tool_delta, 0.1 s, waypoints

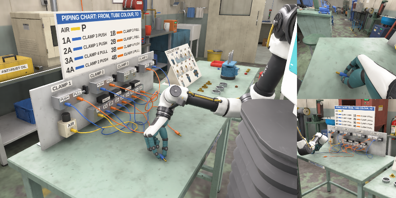R 48 513 708, 24 88 -42, -87 0 -49, 2, tips 16 34 125, 16 59 126, 7 44 74, -10 40 66, -21 39 60. Base. Camera 528, 0 38 92, 100 -1 0

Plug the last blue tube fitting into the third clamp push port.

R500500501501500498498t499504500i501496500m500500500r500500500l500500499 B500500500
